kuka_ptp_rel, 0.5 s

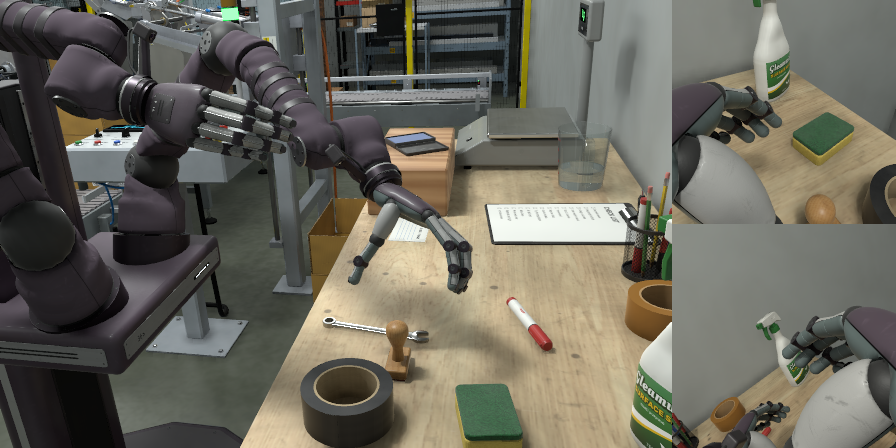R joints 36 -37 34 130 44 6 22, 495 -231 342, 74 53 -42, 62 -77 14, 114, tips 15 -24 137, 21 109 141, 4 109 141, -13 110 136, -28 111 118. L joints -31 47 6 84 -21 8 43, 671 -239 120, -4 -60 -80, -96 24 -13, 114, tips 15 32 133, 21 -117 137, 4 -117 137, -12 -118 132, -29 -118 113. Torso joints 480. Camera 777 -994 519, -23 90 -37, 97 22 -7

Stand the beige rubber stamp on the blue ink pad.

L: PTP_REL {A1 -2.09, A2 4.76, A3 -2.48, A4 -1.13, A5 1.03, A6 -4.11, A7 0.84}
L: GRIP(93.8)
L: SET_thumb({thumb_x 0.0, thumb_y -14.8, thumb_z 5.6})
L: SET_index({index_x -0.1, index_y 23.6, index_z 2.7})
L: SET_middle({middle_x 0.0, middle_y 23.0, middle_z 2.6})
L: SET_ring({ring_x 0.0, ring_y 22.7, ring_z 2.8})
L: SET_little({little_x 1.2, little_y 19.9, little_z 6.5})
